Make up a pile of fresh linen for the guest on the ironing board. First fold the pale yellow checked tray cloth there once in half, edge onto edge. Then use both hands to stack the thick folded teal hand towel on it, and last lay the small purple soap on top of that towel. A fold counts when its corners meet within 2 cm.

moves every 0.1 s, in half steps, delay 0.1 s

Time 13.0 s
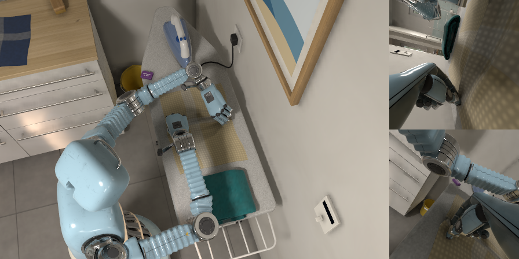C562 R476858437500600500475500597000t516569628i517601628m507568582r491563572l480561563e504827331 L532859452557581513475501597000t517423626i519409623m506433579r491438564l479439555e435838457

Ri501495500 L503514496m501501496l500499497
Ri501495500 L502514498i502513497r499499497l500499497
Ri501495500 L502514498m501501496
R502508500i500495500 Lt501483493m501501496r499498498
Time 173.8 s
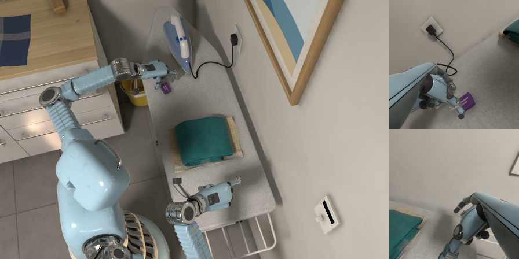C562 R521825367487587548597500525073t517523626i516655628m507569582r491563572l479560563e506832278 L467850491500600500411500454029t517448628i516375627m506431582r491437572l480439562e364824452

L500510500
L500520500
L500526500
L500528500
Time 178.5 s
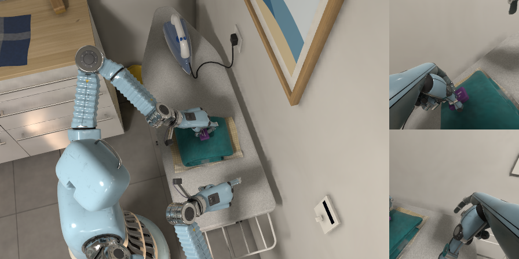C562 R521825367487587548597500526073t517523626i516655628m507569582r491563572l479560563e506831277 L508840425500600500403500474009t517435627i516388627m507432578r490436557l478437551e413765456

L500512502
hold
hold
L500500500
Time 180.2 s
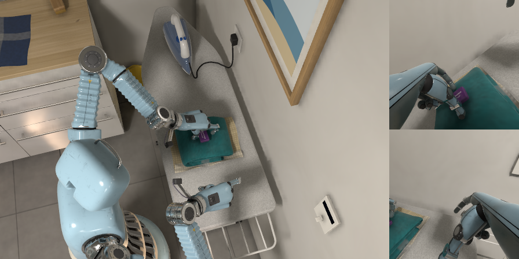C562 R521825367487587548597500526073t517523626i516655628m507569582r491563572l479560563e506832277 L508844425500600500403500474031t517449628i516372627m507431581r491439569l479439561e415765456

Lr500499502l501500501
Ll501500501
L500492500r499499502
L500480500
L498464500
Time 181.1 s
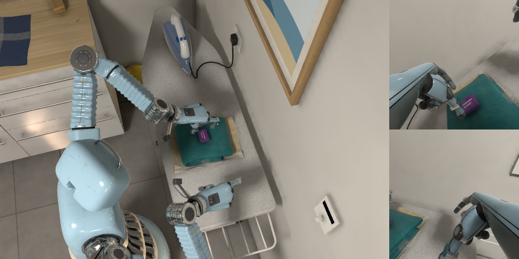C562 R521825367487587548597500526073t517523626i516655628m507569582r491563572l479560563e506832277 L506831428500600500403500474031t517449628i516372627m507431581r490437572l479439563e409766457

L460454573
L455464581
L454466585
L454466583e463576503
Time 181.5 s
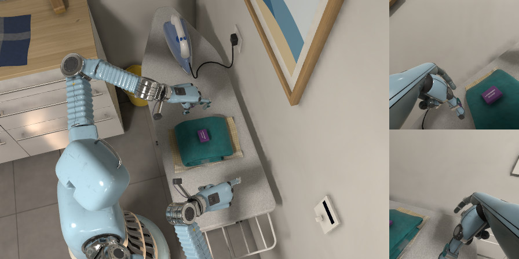C562 R521825367487587548597500526073t517523626i516655628m507569582r491563572l479560563e506832277 L498821444501600500403501475031t517449628i516372627m507431581r490437572l479439563e394788465

L457468579e466552497
L460472571e478534495
L467476562e484528498
L475480549
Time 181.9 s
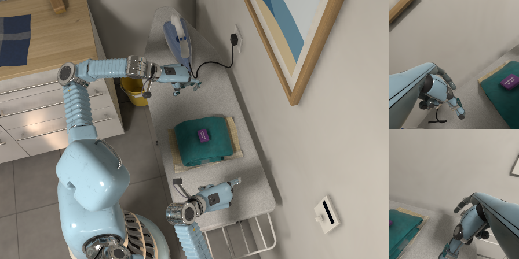C562 R521825367487587548597500526073t517523626i516655628m507569582r491563572l479560563e507832277 L489815460501600499403501475031t517449628i516372627m507431581r490437572l479439563e387802465

L481484536
L487492520
R500500500 L495496509
hold
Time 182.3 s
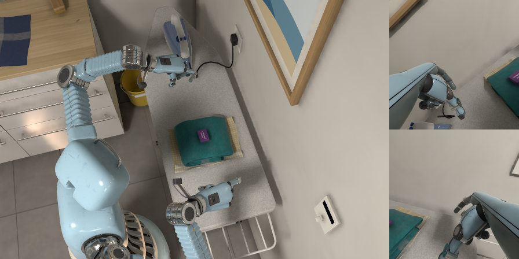C562 R521825367487587548597500526073t517523626i516655628m507569582r491563572l479560563e506831277 L486812467501600500403500475031t517449628i516372627m507431581r490437572l479439563e385805465

hold
hold
hold
hold
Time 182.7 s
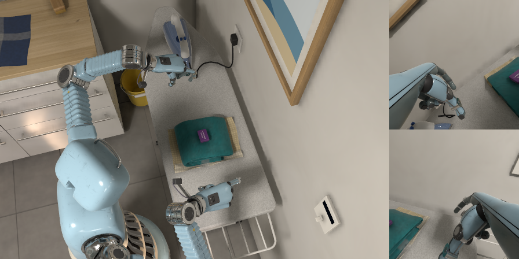C562 R521825367487587548597500526073t517523626i516655628m507569582r491563572l479560563e506831277 L486812467500600500403500474031t517449628i516372627m507431581r490437572l479439563e385805465

hold
hold
hold
hold
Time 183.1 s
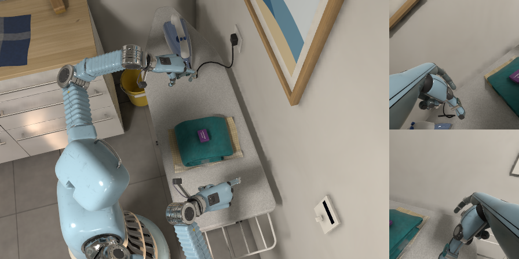C562 R521825367487587548597500526073t517523626i516655628m507569582r491563572l479560563e506831277 L486812467500600500403500474031t517449628i516372627m507431581r490437572l479439563e385805465

done
